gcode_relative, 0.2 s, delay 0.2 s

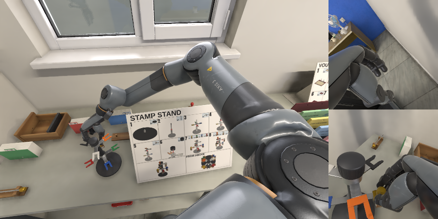R 528 61 115, -35 14 -93, 39 92 -1, 12, tips 17 29 124, 24 58 126, 6 58 125, -14 43 56. L 378 445 262, 0 0 -100, 91 -42 0, 42, tips 16 -18 123, 26 -76 124, 6 -76 124, -13 -40 67. Base. Camera 120 -40 626, 61 -35 -72, -49 -87 0

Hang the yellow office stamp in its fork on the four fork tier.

T1 G91 G1 X-1.2 Y-0.1 Z0.1 A0.0 B0.0 C0.0 S0.0
T2 G91 G1 X0.0 Y0.0 Z0.0 A0.0 B0.0 C0.0 S41.6
